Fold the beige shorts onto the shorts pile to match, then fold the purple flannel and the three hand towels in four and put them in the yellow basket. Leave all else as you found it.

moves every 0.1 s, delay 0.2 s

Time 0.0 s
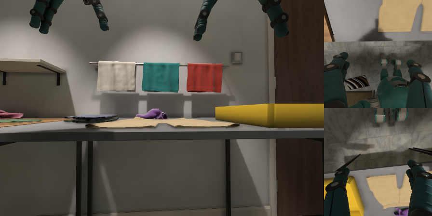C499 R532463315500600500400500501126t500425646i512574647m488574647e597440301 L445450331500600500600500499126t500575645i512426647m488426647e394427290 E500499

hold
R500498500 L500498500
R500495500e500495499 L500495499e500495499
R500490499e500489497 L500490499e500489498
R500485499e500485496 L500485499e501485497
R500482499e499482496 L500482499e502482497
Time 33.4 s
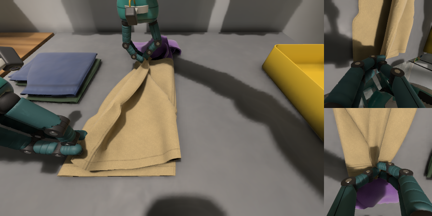C550 R484554343500600500400500500000t500495641i512506644m488507644e535478291 L464551275555583500583445499000t500490639i512508642m488509641e373457263 E500550

L496504500
hold
hold
hold
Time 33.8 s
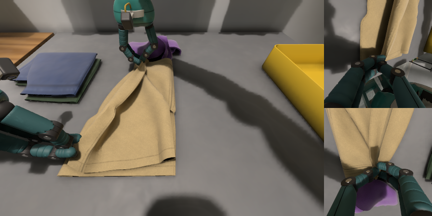C550 R482555343500600500400500500000t500495641i512506644m488507644e531479289 L460554276557582500582443499000t500490639i512508642m488509641e372458261 E500550

hold
hold
hold
hold
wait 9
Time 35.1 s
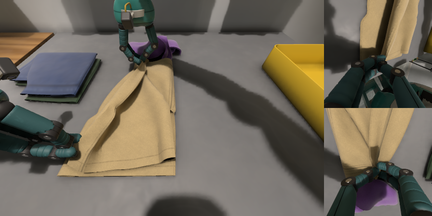C550 R482555343500600500400500500000t500495641i512506644m488507644e531479289 L461554276557582500582443499000t500490639i512508642m488510641e372458261 E500550

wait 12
Lt500484487
hold
hold
hold
hold
hold
Lt500483487
hold
Lt500483486
hold
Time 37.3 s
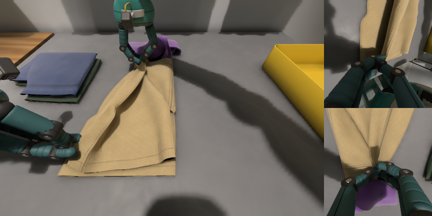C550 R482555343500600500400500500000t500495641i512506644m488507644e531479289 L461554276557582500582443499000t500490639i512509642m488510641e372458261 E500550

hold
R499503500 L498502498500500502500t500484487
R497507499 L497505497500500504500
R497509499 L496507497500500505500
R497507499 L496506498500500505500
R499504500 L497503499500500504500
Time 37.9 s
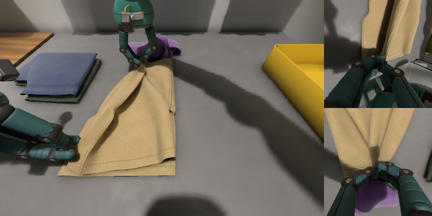C550 R482556343500600500400500500000t500495641i512506644m488507644e530480289 L460554275555583500583445500000t500490639i512509642m488510641e371459261 E500550

R500502500 L499501500
hold
Lt500483487
hold
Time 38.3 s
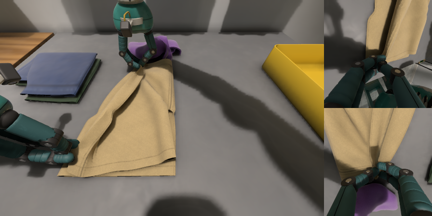C550 R481558342500600500400500500000t500495641i512506644m488507644e529481288 L459556275550587500587450499000t500490639i512509642m488510641e372460262 E500550

Lt500483486
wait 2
Lt500484488
hold
Lt500484487
Lt500483487
R499500500t500519489i500484492m500483492 L499500500t500485489i500513491m500512492
R498500500t500514493i500488495m500487495 L498499500t500498498i500502498m500501498
R496499500t500512494i500490495m500489495 L496498500t500510504i500490503m500489504
R495498500t500503498i500498498m500496498 L495497500t500526506i500481504m500477505
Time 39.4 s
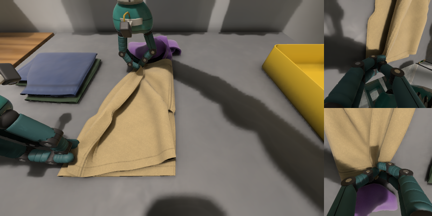C550 R481559342500600500400500500000t500495641i512506644m488507644e528481288 L458557275550587500587450500000t500490640i512508642m488509641e372460262 E500550

R495497500t500491502i500509501m500507501 L494496500499500501500t500516506i500484505m500485505
R497496500t500483504i500516502m500514502 L493495500499500503500t500522506i500473505m500478505
R499494500t500485504i500513502m500513502 L493493501500500505500t500515506i500478507m500485506
R500491499t500486502i500512501m500513501 L494491501500500506500t500523506i500466506m500477506e502488501
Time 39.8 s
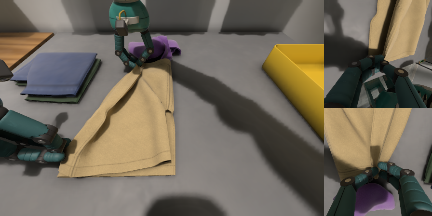C550 R479558342500600500400500500002t500491642i512510645m488510645e526481287 L456555275549587500587451500000t500494638i512505641m488506640e371458260 E500550

R500488497t500493500m500506500 L495488502500501507500t500519508i500474508m500485507
R502486497500501500500t500494500i500506500m500506500 L496487502500500507500t500531509i500463507m500476507
R502484497t500495500i500506500m500506500 L496486502500500507500t500528510i500473507m500484507
R502482497 L496485502500500507500t500522506i500479500m500477506
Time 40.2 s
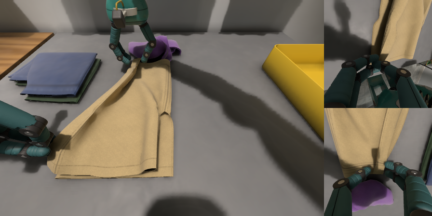C550 R479553341500600500400500501031t500475645i512523646m488523646e528479288 L453551276540591500591460499000t500498638i512486646m488503640e372453260 E500550

R503481497t500496500i500504500m500504500 L496484503500500507500t500504501i500493500m500491501
R504482497e511486505 L497485503499500506500t500507499i500490497m500487500
R503484498t500497500i500502500m500502500 L499487503499500505500i500496498
R503487498 L500490502500500504500t500510500i500494498m500489500
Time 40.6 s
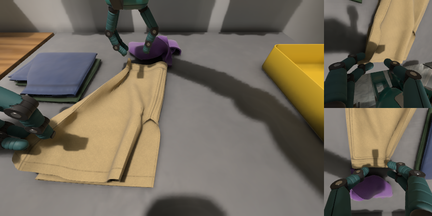C550 R480545340500600500400500501041t500470645i512529646m488529647e535474291 L451544277531595500595469500032t500522646i512463649m488482647e373448260 E500550

R502493498t500499500 L499493500i500498499
R501496500 Li500500499m500495500
L500500500i500504499
Li500505500
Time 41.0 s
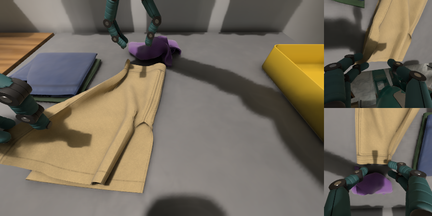C550 R481540339500600500400500501045t500468645i512530646m488530647e538470293 L451540277527596500596473500049t500531646i512459646m488471647e374445261 E500550

Li500506500
Li500506501
Li500506500
hold
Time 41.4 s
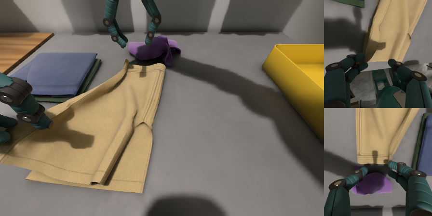C550 R481540340500600500400500501045t500468645i512530646m488530647e538470293 L451540277527596500596473500047t500532646i512464646m488470647e374445261 E500550

Li500502500
hold
Lt500503500i500498501m500497500
L502499500500500501500
L505499500500500502500i500498500
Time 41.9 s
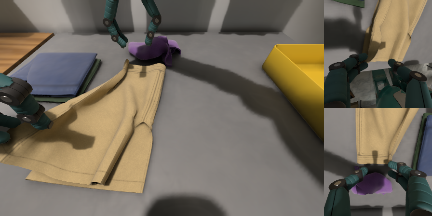C550 R481540340500600500400500501045t500468645i512530646m488530647e538470293 L451540277527596500596473500045t500532646i512469646m488470647e374445261 E500550

L509500499500500504500t500507500i500492500m500492500
L512500498500500505500t500502500i500497500m500498500
L514500498500501505500t500509500i500490500m500490500
L516500498500500506500t500502500i500498500m500498500
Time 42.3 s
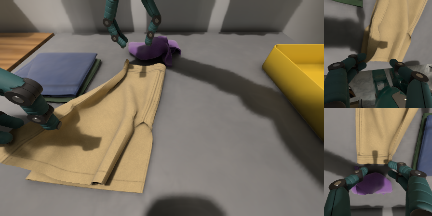C550 R481540340500600500400500501045t500468645i512530646m488530647e538470293 L453540277523597500597477500052t500535646i512466647m488466647e376445264 E500550

L517500498500500507500t500510500i500490500m500490500e529497526
L518499498501500507500t500503500i500498500m500498500
L517499498501500507500t500510500i500490500m500490500
R500501499 L517501498500500506500t500505500i500498500m500497500
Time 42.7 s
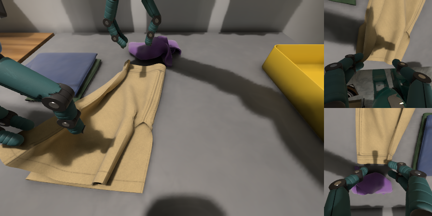C550 R481540340500600500400500501045t500468645i512530646m488530647e538470292 L460540276513599500599487499068t500543646i512458647m488458647e387445275 E500550

L515500499500500506500t500510500i500490500m500490500
L513500499500500505500i500497500m500497500
L511500499500500504500t500509500i500489500m500490500
L508500499500500503500t500514500i500484500m500484500
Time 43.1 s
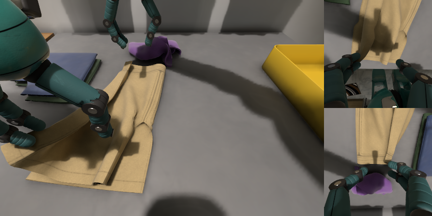C550 R481541339500600500400500501045t500468645i512530646m488530647e538470292 L467540275503600500600497499084t500552646i512451647m488451647e400445284 E500550

L504500499t500518500i500481500m500481500
Lt500513501i500485500m500485500
Lt500507500i500489499m500490499
Lt500505499
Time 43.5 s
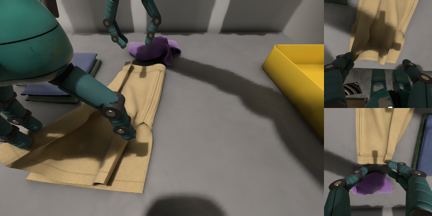C550 R481541339500600500400500501045t500468645i512530646m488530647e538470292 L470540275500600500600500500118t500568646i512434647m488433647e406445287 E500550

hold
Lt500503499
hold
hold
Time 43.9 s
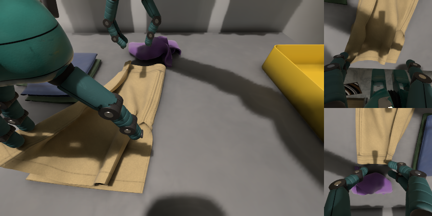C550 R481541339500600500400500501045t500468645i512530646m488530647e538470292 L470540275500600500600500500126t500575645i512426647m488427647e406445287 E500550

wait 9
E514502
E540504
E565507
E575508
E561506
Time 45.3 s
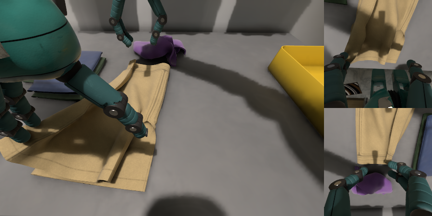C551 R487540340500600500400500507045t500468645i512530646m488530647e541470290 L472540276500600500600500494126t500575645i512426647m488427646e409445292 E503550

hold
hold
hold
hold
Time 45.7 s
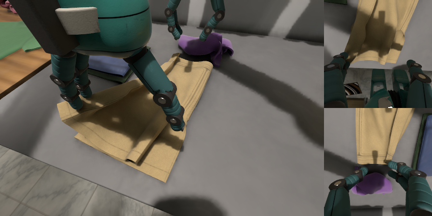C552 R516540339500600500406500534045t500468645i512530646m488530647e555470276 L485540282500600500594500467126t500575645i512426647m488427646e428444314 E519552

hold
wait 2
R500499497500497500500 L499500500t500497501i500502501m500502501
R500497493501495500500t500499500i500501500m500501500 L497499501499500499500t500490503i500507502m500507502
R500495488501492501500 L495499501499500498500t500495500i500505500m500505500
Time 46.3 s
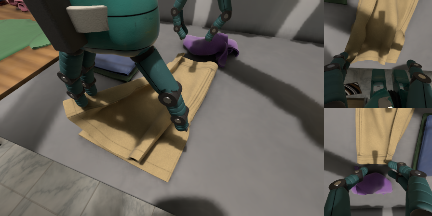C552 R518540339500600500406500535045t500468645i512530646m488530647e555470275 L486540282500600500594500465126t500575645i512426647m488427646e430444315 E520552

R501495485501490501500i500502500m500502500 L494500502499500497500t500493499i500507499m500508499
R500495482501488501500t500499500 L493500502499500496500t500499498i500501498m500502498
R499495479500486501500t500498500i500502500m500502500 L492499503498500496500t500495499i500505499m500506499
R498495478500485502500 L492499503498500496500t500492500m500505500
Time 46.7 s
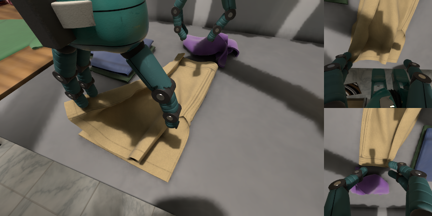C552 R518538334499600502403499524046t500468645i512531646m488531647e563468274 L484540282503600499594497465118t500568646i512433648m488433647e425445315 E520552

R497496479501485502500i500502500m500502500 L493499502498500496500t500490500i500508500m500509500
R497497480501485501500 L493499503499500496500t500491500i500510500m500506500e482497495
R496497481501485501500t500499500 L493500503499500496500t500493500i500511500m500509500
R495498481500485501500m500501500e511496496 L494500502498500496500t500494500i500511500m500506500
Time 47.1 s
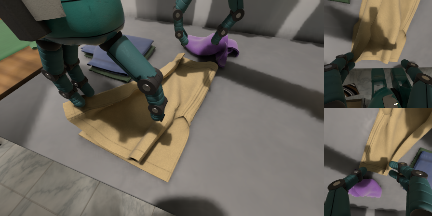C552 R517536325497600503400497502049t500466645i512533646m488533647e572467272 L481539284509599496593490465104t500560646i512439647m488440646e416445313 E520552

R495499480500485501500t500498500i500502500m500502500e510496496 L494500502498500496500t500495500i500507500m500509500
R495499481501485502500e510498496 L494500503499500495500t500494500i500510500m500511500
R494499482501485502500t500498500m500502500 L495500503499500495500t500493500
R493500481500485501500 L496500502498500496500t500493500i500510500
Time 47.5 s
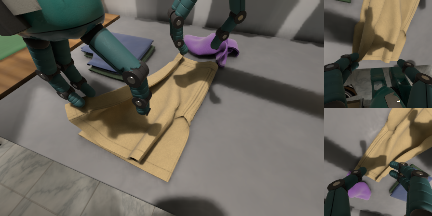C552 R515535316495600503402495479051t500465645i512534646m488534647e577465270 L478539285516599494592483466085t500552646i512451647m488449646e408444310 E520552

R492500482501485501500i500501500 L496500501498500496500t500492500i500505500m500505500
R492501482502485501500t500499500 L496500501499500496500t500493500i500505500m500505500
R491502481502486501500i500501500m500501500 L496500501499500497500t500493500i500505500m500505500
R489503480502486501500 L496500501499500497500m500505500
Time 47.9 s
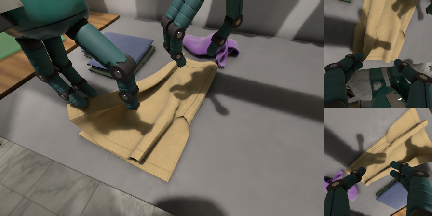C552 R512535308492600504410494456054t500464645i512535646m488535646e580465268 L476539285523597492591476466069t500545646i512460647m488458646e400445307 E520552

R487505480502485501500t500499500i500501500 L497501501498500496500t500495500i500505500m500505500
R486506481502485501500m500501500 L497501500498500496500t500495500m500505500
R486507481502485501500t500499500i500501500 L497501500499500497500t500492499i500507499m500506500
R486508482502485501500m500501500 L497500501499500497500t500497500i500503500m500503500
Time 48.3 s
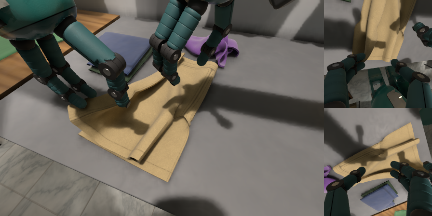C552 R508536300489599505421495439055t500463645i512536646m488536646e581466268 L475539286527596490590471466058t500538646i512464647m488463646e395446305 E520552

R486509483502485501500t500499500i500501500m500501500 L498500501499500497500t500492498i500507498m500506499
R486510484502485500500 L497501501499500497500t500483496i500514497m500513497
R487512486502486500500t500499500i500502500m500501500 L498501501499500496500t500497500i500503500m500502500
R488512489502486501500m500501500e493504503 L498500501499500496500t500491498i500508499m500508499
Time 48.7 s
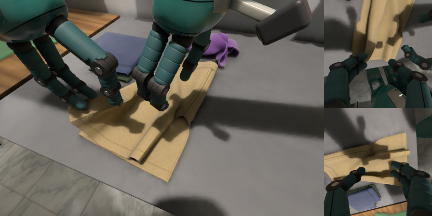C552 R500540291487599506439496421057t500462645i512536646m488536646e579469269 L474539286532594488588465467046t500532645i512470647m488468646e391446302 E520552

R489513491502486501500 L498500501499500497500t500507503i500495502m500497502
R490515494502488501500 L498501501499500497500i500496501m500498501
R491518496501491501500 L498501501499500498500t500507502
R492521499 L498501500
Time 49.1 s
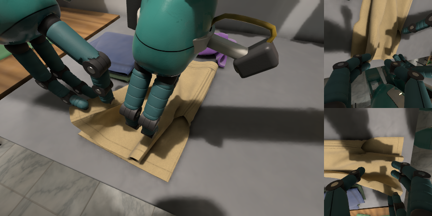C552 R495545286485599506458499409059t500462645i512538646m488537646e576471270 L473539286537592486586460468029t500522644i512477646m488476645e388446300 E520552

R493523500 L499501500
R496520500501500500500
R497514500
R498507501 L500500500
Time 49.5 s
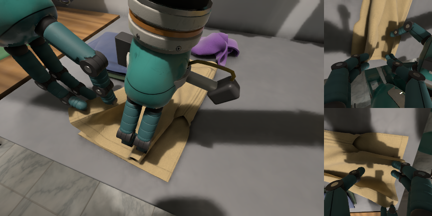C552 R491554285484599505466499406059t500462645i512538646m488537646e572477270 L472540287539591486585458468039t500529646i512472647m488473646e386447299 E520552

hold
R500500500
hold
hold
